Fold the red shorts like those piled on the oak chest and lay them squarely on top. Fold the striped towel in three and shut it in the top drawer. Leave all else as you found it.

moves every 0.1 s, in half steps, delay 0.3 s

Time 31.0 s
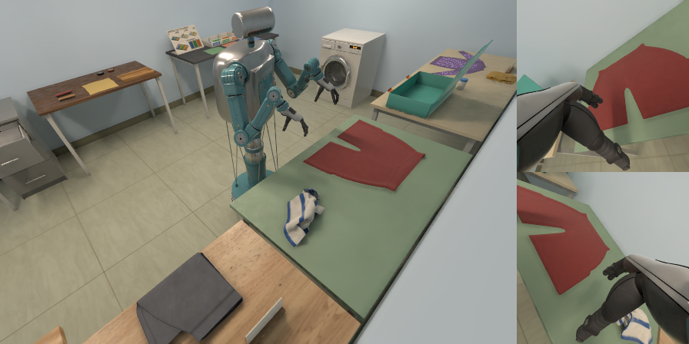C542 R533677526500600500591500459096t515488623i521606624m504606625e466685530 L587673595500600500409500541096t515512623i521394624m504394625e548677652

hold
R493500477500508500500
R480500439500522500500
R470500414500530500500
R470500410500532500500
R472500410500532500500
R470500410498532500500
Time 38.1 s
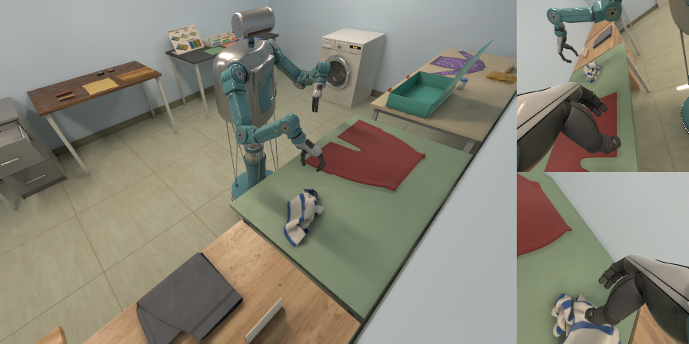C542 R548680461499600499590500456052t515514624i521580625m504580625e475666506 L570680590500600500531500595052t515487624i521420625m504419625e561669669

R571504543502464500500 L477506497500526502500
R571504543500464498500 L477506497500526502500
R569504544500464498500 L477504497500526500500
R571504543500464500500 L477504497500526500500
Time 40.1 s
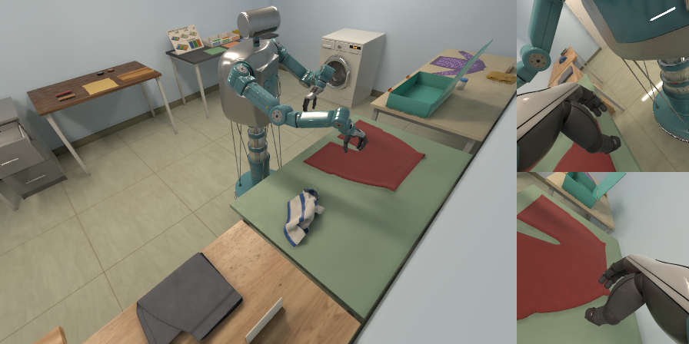C542 R604682490500600500596500528052t515514624i521580625m504580625e521646515 L568682593500600500575500566052t515487624i521420625m504419625e574666667

B549535510
B552538511
B554539512
B555539512
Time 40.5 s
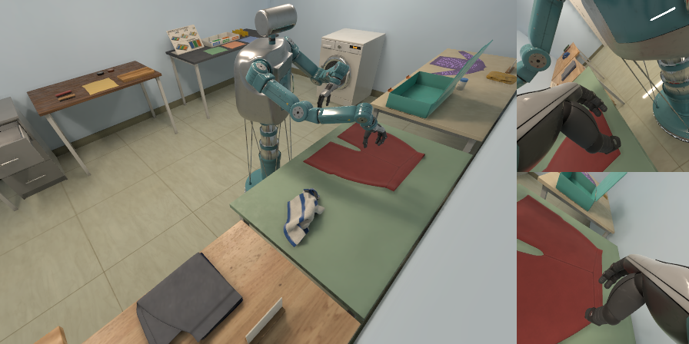C542 R632683499500600500595500531052t515514624i521580625m504580625e548646522 L593682600499600500573500568052t515487624i521420625m504419625e597666675

B554539511
B553538511
B551537511
B547534510
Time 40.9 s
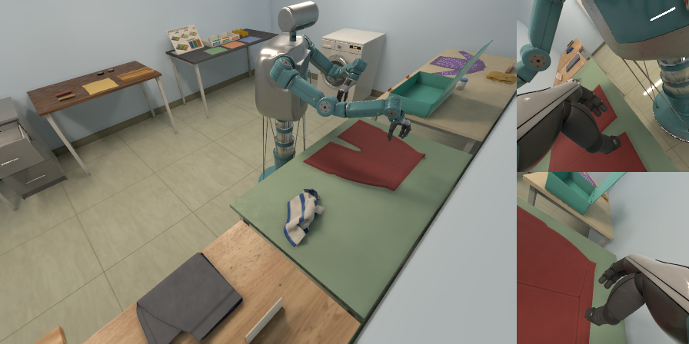C542 R665683511500600500594500534052t515514624i521580625m504580625e581646531 L623682611499600500570500571052t515487624i521420625m504419625e624666685

B543531509
B538527508
B532523507
B525518506
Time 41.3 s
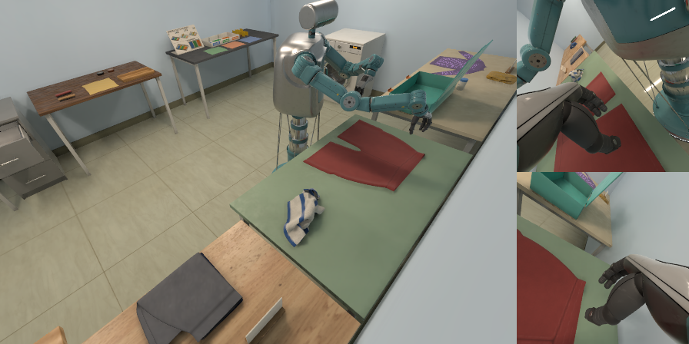C542 R695683522500600500593500537052t515514624i521580625m504580625e610646540 L649682621499600500568500573052t515487624i521420625m504419625e648666696

B518513504
B511508502
hold
hold
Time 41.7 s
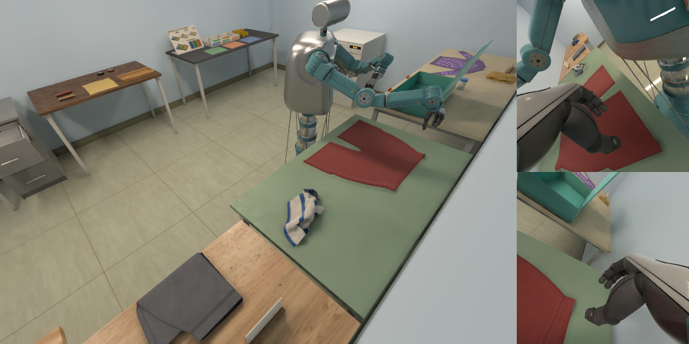C542 R711683529500600500592500539052t515514624i521580625m504580625e625646545 L664682627499600500567500574052t515487624i521420625m504419625e661666702

B500500500
R500506500 L500504500
R502518502e502520500 L502518502e507512505
R500534500e502542498 L502534500e512526508
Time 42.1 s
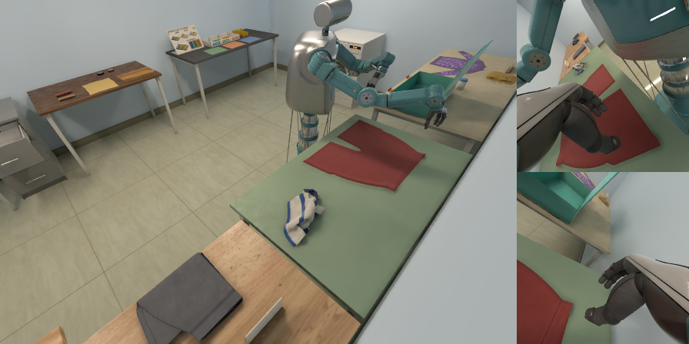C542 R711682530500600500592500539052t515514624i521580625m504580625e626646546 L664682628499600500567500574052t515487624i521420625m504419625e662666702

R500548498e501554496 L500546500e512538508
R502552498e501554496 L502550500e510540508
R500548500500500502500e501552496 L500546500500500502500e510540506
R500542500e501552496 L500542500e511540504
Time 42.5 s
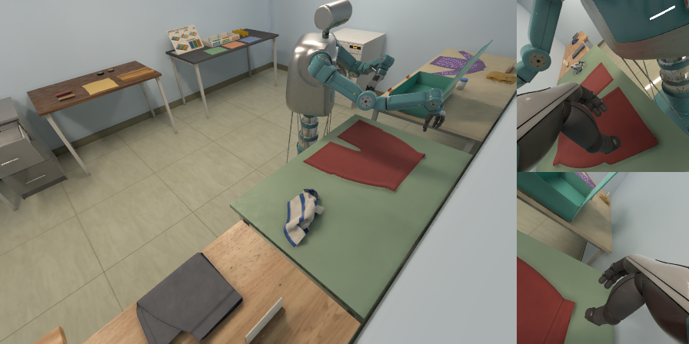C542 R712689530500600500592500539052t515514624i521580625m504580625e627653545 L665689628499600501567500575052t515487624i521420625m504419625e664671704

R502540500e501554494 L500540500e511540504
R500542502e501556494 L500542500e512542506
R500540502e501556494 L500540500e511542504
R500542500e500556492 L500542500e511542504
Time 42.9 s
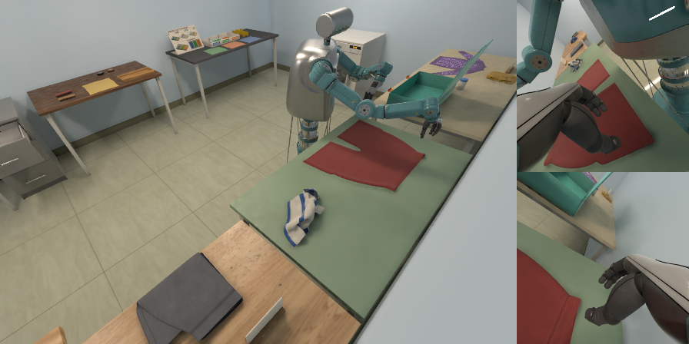C542 R712699530500600500592500539052t515514624i521580625m504580625e627665544 L665699628499600501567500575052t515487624i521420625m504419625e666680705

R500540500e498556490 L500540500e513540505
R500530500e500554490 L500532500e517536504
R498514500500500498500e500536490 L500516500500500498500e515522503
Re499514494 Le509506502
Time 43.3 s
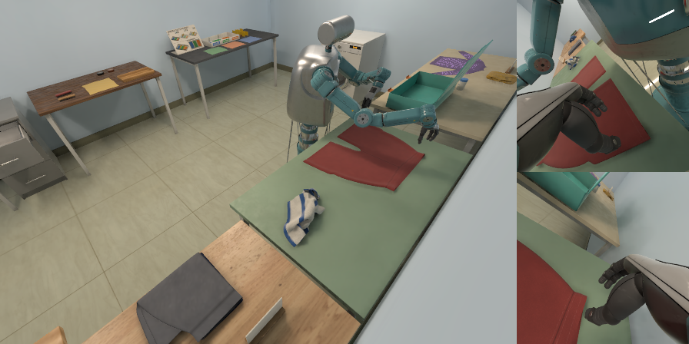C542 R712708530500600500592500539052t515514624i521580625m504580625e627677543 L665708628499600501567500575052t515487624i521420625m504419625e669689706

R498498500 L498498500
hold
hold
hold
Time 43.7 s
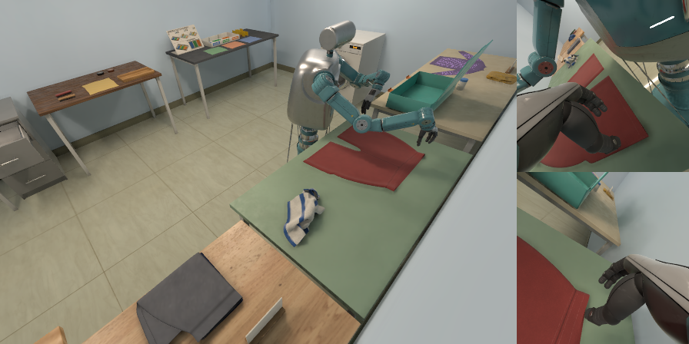C542 R712710530501600500592500539052t515514624i521580625m504580625e627682541 L665709628500600500567500575052t515487624i521420625m504419625e671691706

R498522500 L493522497
R494542499 L485544495500502500500
R492552500500500502500 L483552496500504500500
R490550500 L485552495
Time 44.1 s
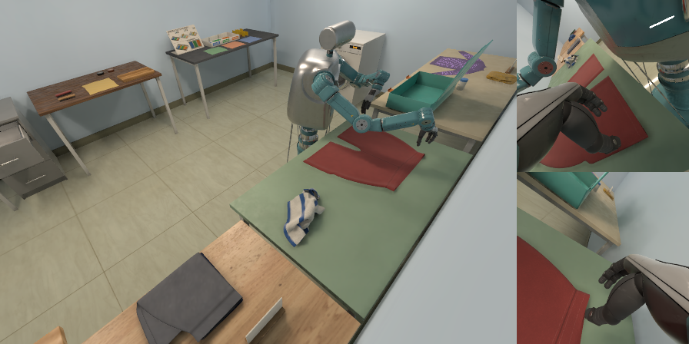C542 R712712530500600500592500539052t515514624i521580625m504580625e626682541 L664711628500600500567500575052t515487624i521420625m504419625e670692706

R490550500 L485552495500502500500
R492548500500498500500 L485548495498504500500
R496530499 L489530496
L496510499500500500500
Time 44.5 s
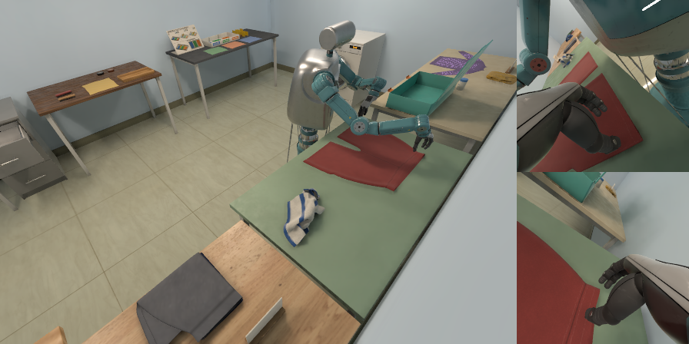C542 R710722530500600500592500539052t515514624i521580625m504580625e624687542 L661723627499600501568500573052t515487624i521420625m504419625e666697707

R500502500
hold
hold
hold
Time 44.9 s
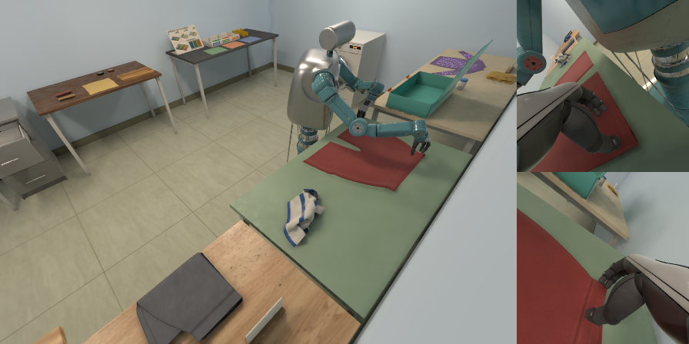C542 R709726530500600500592500540052t515514624i521580625m504580625e623688543 L659726626499600500569500572052t515487624i521420625m504419625e664698708

R500502500 L500504500
R500506500 L500508500
R500510500 L498510498
R500512502 L498512498
R500512502 L498512498
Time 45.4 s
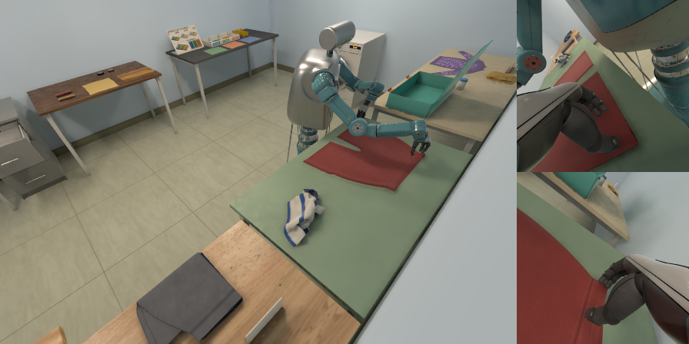C542 R709727530500600500592500540052t515514624i521580625m504580625e623688543 L659727626499600500569500572052t515487624i521420625m504419625e664698708

R500510500 L500512498
R500510500 L500510498
R500512500 L500510500
R498512500 L500510500
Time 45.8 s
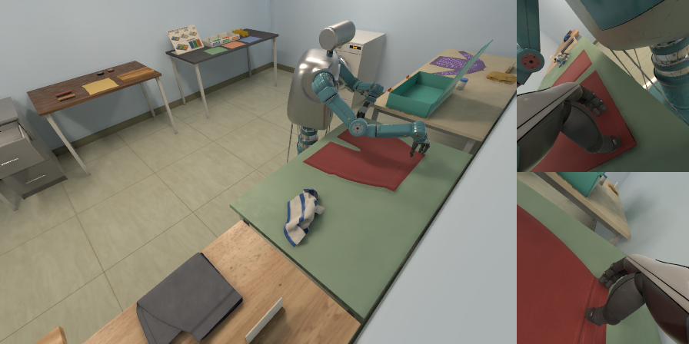C542 R709729530500600500592500540052t515514624i521580625m504580625e623689543 L659730626499600500569500572052t515487624i521420625m504419625e663699708

R498510500 L500510502
R500508500 L500510500
R500510500 L500510500
R500500500m500500501 L500500500
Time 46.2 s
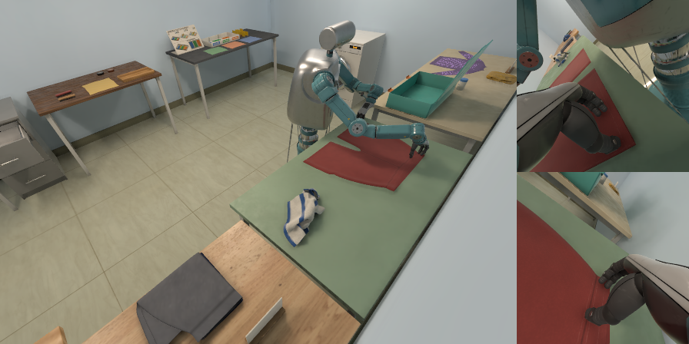C542 R709731530500600500592500540052t515514624i521580625m504580625e623689544 L659732626499600500569500572052t515487624i521420625m504419625e663700708

Li500499500m500500501
hold
hold
hold
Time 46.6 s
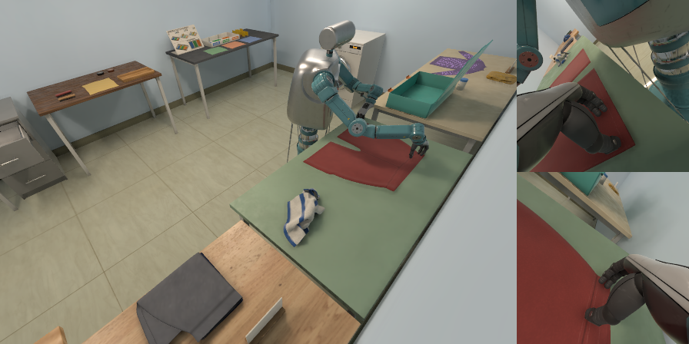C542 R709732530500600500592500540052t515513624i521580625m504580625e623689544 L659732626499600500569501572052t515487624i521420625m504419625e663700708

hold
Rm500501500
R500504498 L500502500
L500504500
R500506500 L500506500
hold
R500506500
L500506500
R500508500
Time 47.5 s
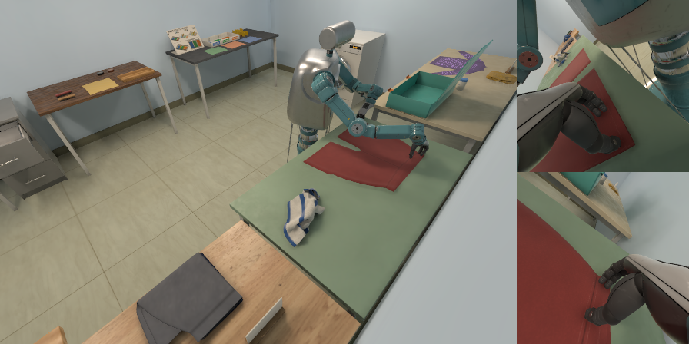C542 R709732530500600500592500540052t515513624i521580625m504580625e623689544 L659732626499600500569501572052t515487624i521420625m504420625e663700708

hold
Ri500501501 Li500499500
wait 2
R498508498t500505500i500496500m500496500 L500506500t500495500i500504500m500504500
R493508497i500495499 L497506497m500505500
R491508496t500505500m500495500 L494506493t500495500i500505500
R488508494t500505500i500495500m500495500 L492506494t500496500i500505500m500505500
R490508494t500504500i500496500 L494506493t500496500i500504500m500505500
Rt500504500i500496500m500496500 Lt500496500i500503500
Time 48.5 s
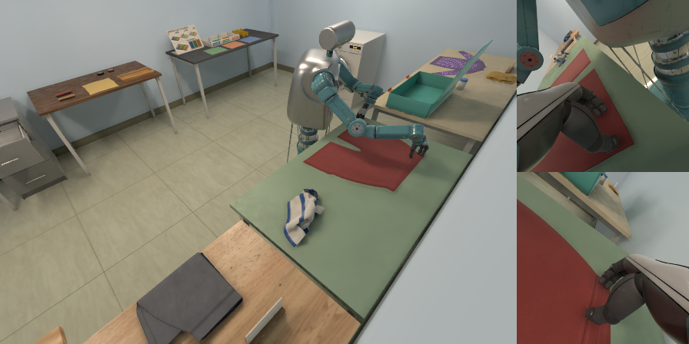C542 R708732530500600500592500540046t515516624i521577625m504577625e622690543 L658732625499600499569501572046t515484624i521423625m504423625e662700707

R496508499t500502500i500498500m500499500 Lt500496500
Rt501513497i500491498m500496499 Lt500498500
Rt502522494i500485496m500493498 Lt501488498i500507499m500504499
Ri500486497 Lt502479495i500513497m500507498
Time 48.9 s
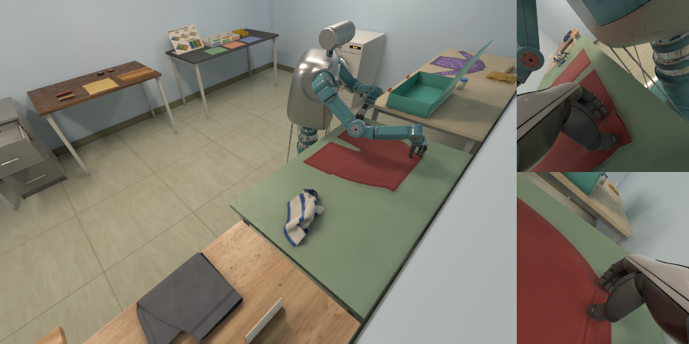C542 R707732529500600500592500540037t515521624i521573625m504573625e621690543 L657732624499600500569501572037t515481624i521429625m504429625e662700706

R498506498t501518494i499488497m500493499 L500506500t502474493i499517496m500509498
R495504497t501514496i499490498m500494500 L495506497t502479493i499515496m500509498
R491506496i500491498m500494500 L495504495t501487495i500511497m500508499
R490506494t501512496i500490497m500495499 L494504493t501490496i500511497m500507499
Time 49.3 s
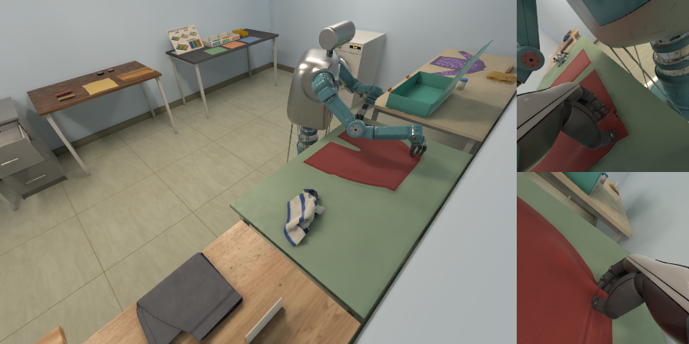C542 R707732529500600500592500540009t517539620i521561622m504565623e620691543 L657732624499600500569500572016t516466622i521437623m504434623e662700706

R490506494t501513495i500488496m500494499 L494504493t501489496
Rt500511496i499489497 Li499511497m500505500
Rt500509497i499490498m500496500 Lt501490497i500510497
R498508498t500508498i500491498 Lt501493499i500508498m500503500
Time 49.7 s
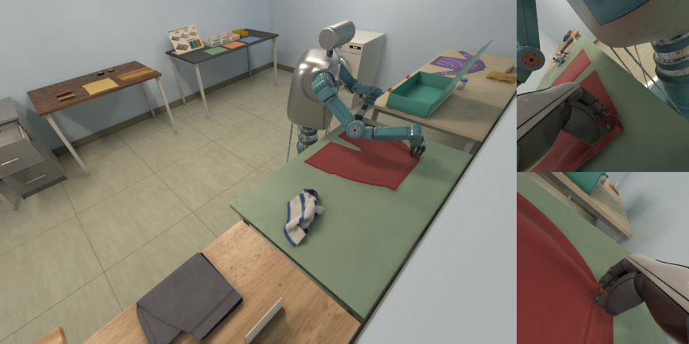C542 R705732528500600500592500540003t517542620i521559623m504561623e619691542 L656733623499600500569501572001t516458620i521443623m504442622e662701705

Rt500505499i500493498m500497500 Lt500496500i500506499
Rt499502500i500495499m500498500 Lt499500501i500504500m500501501
Rt499504499i500494499 Lt500497500i500505499m501502500
R495510497t501513495i500488496m500495498 L498508498t501487495i499511496m501505498
R493510497t502520491i499484493m500492497 L497506497t502480491i499515493m501507497
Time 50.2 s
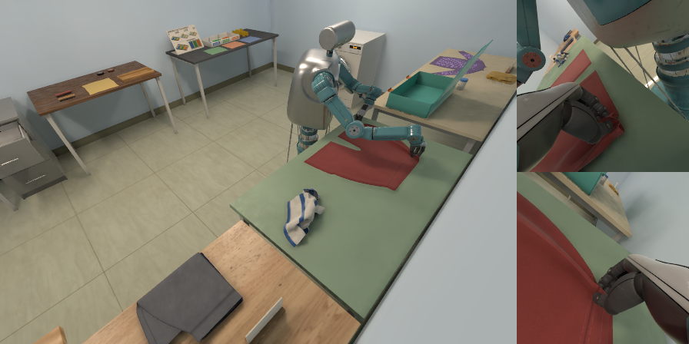C542 R705732528500600500592500540003t517541622i521558624m504559624e619691542 L656732622499600500569501572001t516460622i521444624m504444624e662701705

R491510496 L495506497t502480491m500507497
R491508496 L495506497
Rt502520491 Lt502480491i498515493m500507497
Ri500484493m501493497 Lt502479491i498516493
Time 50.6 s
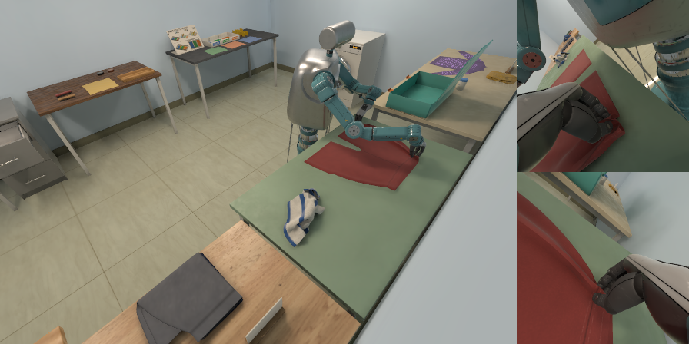C542 R704732528500600500592500540002t517541622i520557624m504557624e618692542 L655732622500600500569500573000t516459622i522445624m505446624e662701705

R498510498i500483493
Rt502520491
Rm500492497 Lm500507497
hold
Li499517493
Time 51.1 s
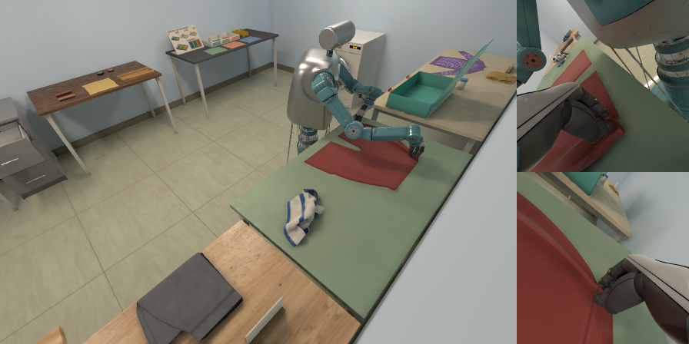C542 R704732528501600500592500540001t517541622i521557625m504557624e618692542 L655732622500600500569500572000t516459622i520445624m504446624e662701704

Rt501521491 Lt503478491
R496506499 L500504498m501507497
R488494492502500500500 L497490495t504478490
R482482486503500495500 L493474489t504477490i503518493m501508497
R480470484503500493500t501521490m501491496 L491460486i503518492m501508496
R478468484503500493500i498482493 L491456486
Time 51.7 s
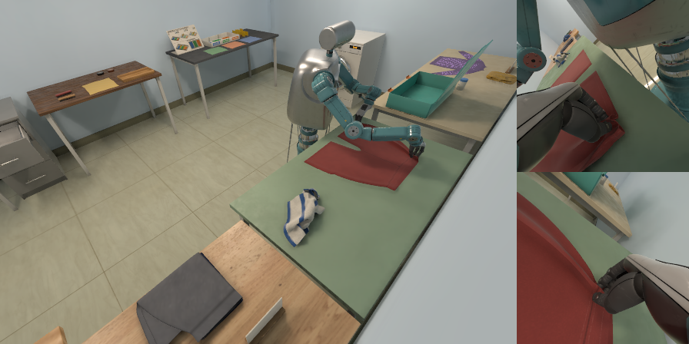C542 R703732528500600500592500540001t517541622i521558625m504557624e617692541 L654732622499600500569500572000t514459623i516445625m504446624e662701704

R480468484503500493500 L493458485i503519492m501509496
R480470482505500493500 L492460483500502500500t504476489
R477470479506500490500t502522490 L488460482
R472470474507500486500i501481492 L483462481t501475489
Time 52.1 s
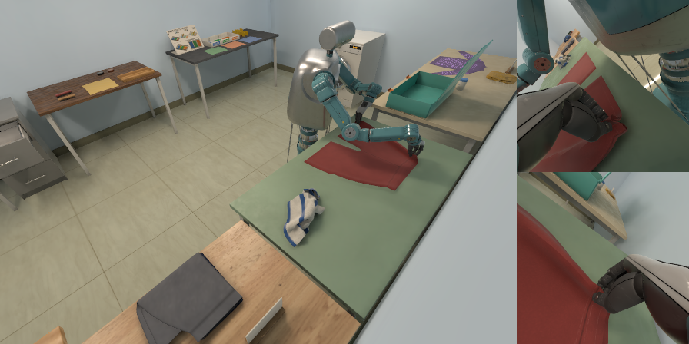C542 R699726524505600502592494539001t517541622i520558625m505557624e612693538 L653724619500600500569500572000t514460623i517445625m504447625e665699699

R469472472509500484500 L481462480
R467474471508500482500 L481460480e518478471
R469474472506500482500 L481460480500502500500t500475488m500507496e525468476
R469474472507500484500 L481462480e519472473
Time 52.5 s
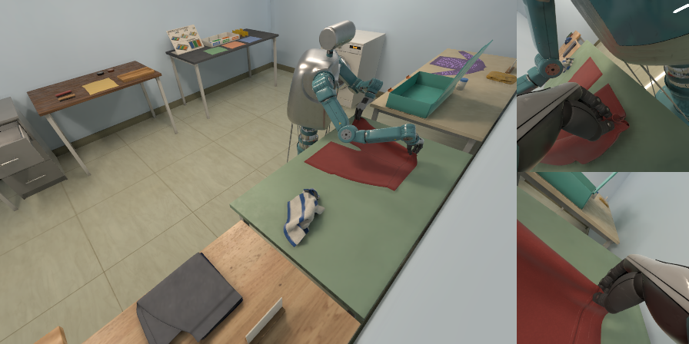C542 R694719520514599506591485539001t517541623i522557625m505557625e605694535 L650715615500600500570500572000t518460623i525447625m505449624e667696693

R470474474509500484500 L481462478
R469474472509500484500m500491496 L481462478
R469474470509500484500 L483462477
R472476474507500484500 L483464481500502500500e512472473
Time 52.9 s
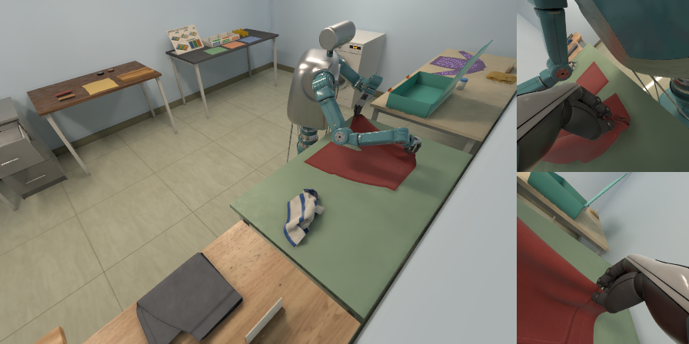C542 R687713514527596512588471538001t518541623i524557625m505557625e598696534 L646707610500600500570500571000t519460623i525446625m505449624e671690687

R482486486 L490478490e511478487
hold
R500500500500500500500
hold
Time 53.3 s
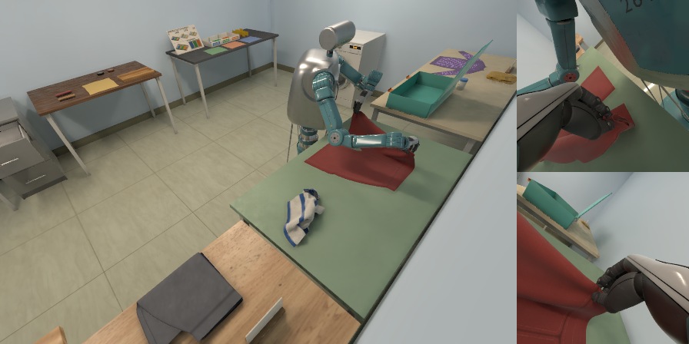C542 R682708508538591517584459536001t518541623i524557625m505557625e594696533 L642699606500600500571500571000t519460623i525446625m505449624e673685681

hold
hold
hold
hold
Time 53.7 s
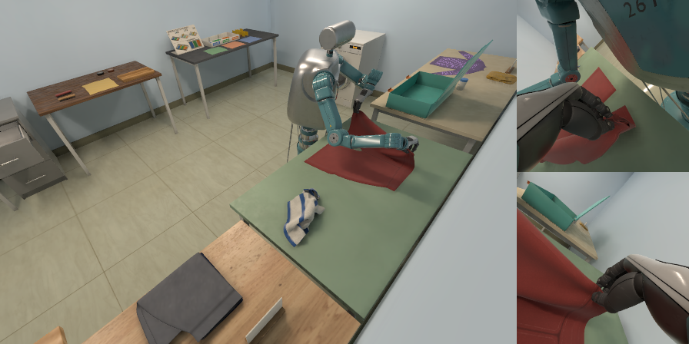C542 R681707508538591517584459536001t518541623i524557625m505557625e594696533 L642699606500600500571500571000t519460623i525446625m505449624e673685681

hold
hold
hold
R502500500
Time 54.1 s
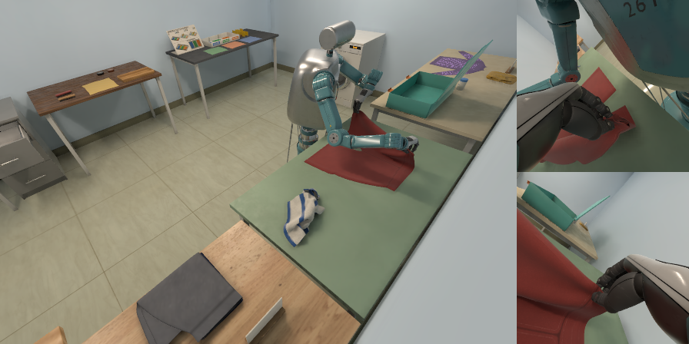C542 R681708508538591517584459536001t518541623i524557625m505557625e594696533 L642699606500600500571500571000t519460623i525446625m505449624e673685681

hold
R502500502 B499499500
R503500503
R503500503 B499497500
R505500505 B498496500
R508500506 B498496500
R508500508 B498496500
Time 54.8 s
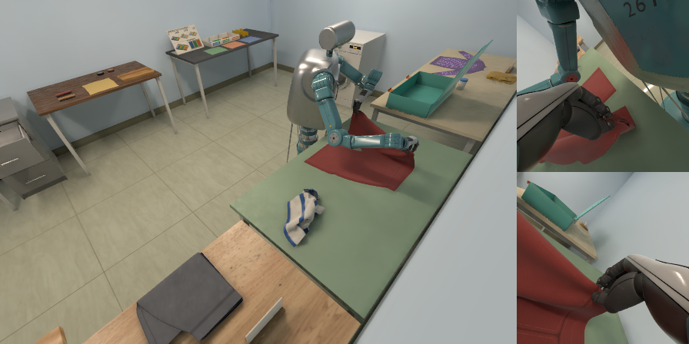C542 R682708509538591517584459536001t518541623i524557625m505557625e594697532 L641699606500600500571500571000t519460623i525446625m505449624e672685681

R510500510 B497495500
R510500508 B496494500
R508500508 B496494500
R511500512 B496493500
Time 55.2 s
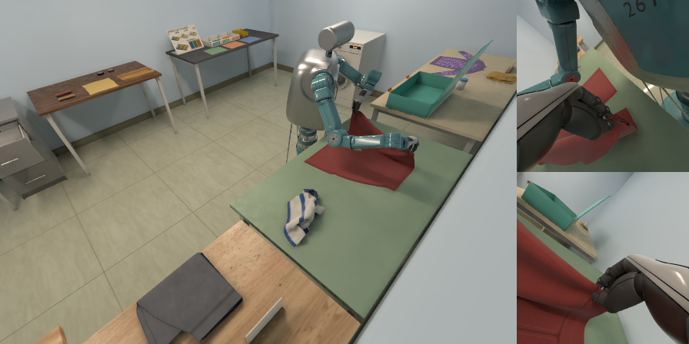C542 R682708509538591517584459536001t518541623i524557625m505557625e593697531 L640699604500600500571500571000t519460623i525446625m505449624e670685679

R515500513 B496492500
R515500513 B496492500
R513500513 B495491500
R516500517 B494491500
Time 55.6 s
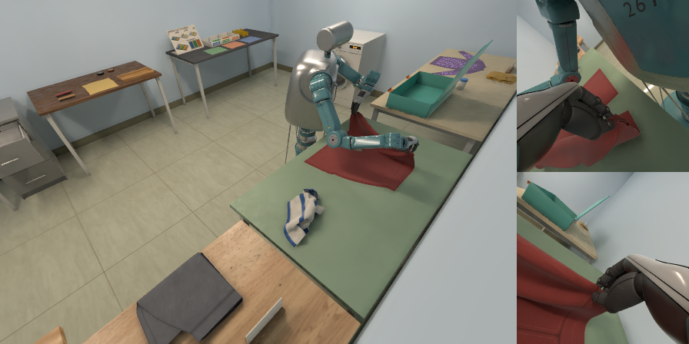C542 R682708509538591517584459536001t518541623i524557625m505557625e592697530 L637699602500600500571500571000t519460623i525446625m505449624e668685677

R518500516 B494490500
R518498516 B494489500
R518498518 B494489500
R518500518 B494489500
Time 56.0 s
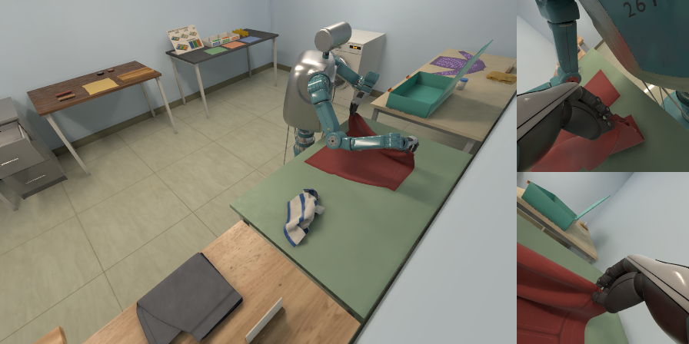C542 R682708509538591517584459536001t518541623i524557625m505557625e591698528 L633699598500600500571500571000t519460623i525446625m505449624e664685673

R521500520 B493488500
R521500520 B493488500
R521500520 B493487500
R523500521 B493487500
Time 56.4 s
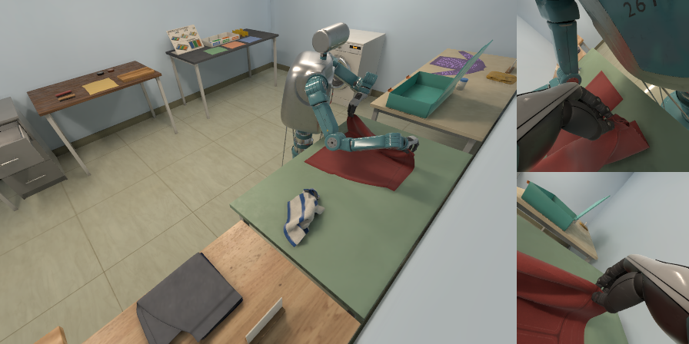C542 R682708509538591517584459536001t518541623i524557625m505557625e589698525 L629699594500600500571500571000t519460623i525446625m505449624e660685669

R523500521 B492487500
R521500522 B492487500
R524498523 B492486500
R526500525 B492486501
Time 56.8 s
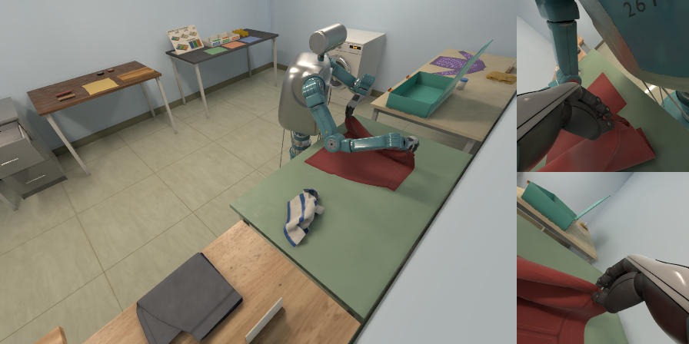C542 R682708509538591517584459536001t518541623i524557625m505557625e587698523 L625699590500600500571500571000t519460623i525446625m505450624e655685665

R526500523 B492485501
R524500523 B492485500
R524498523 B492485500
R524500523 B492486500
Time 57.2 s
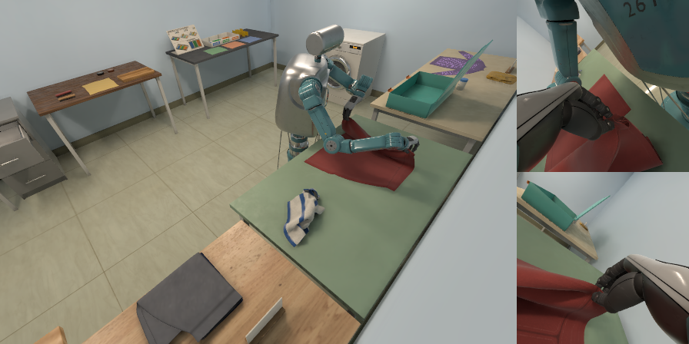C542 R682708509538591517584459536001t518541623i524557625m505557625e586698520 L619699585500600500571500571000t519460623i525446625m505450624e650685660

R526500525 B491486500
R526500525 B491485500
R524500525 B492485500
R526500523 B492485500
